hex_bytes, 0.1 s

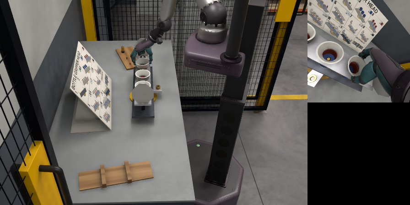R -57 873 1411, 1 100 0, -100 1 -3, 66, tips 15 7 124, 24 89 125, 6 87 125, -10 42 56, -22 42 51. Base. Camera 1033, 0 63 77, 100 0 0

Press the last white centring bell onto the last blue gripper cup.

800800800800800800781800800800800800800800800800800800800800800800800800800
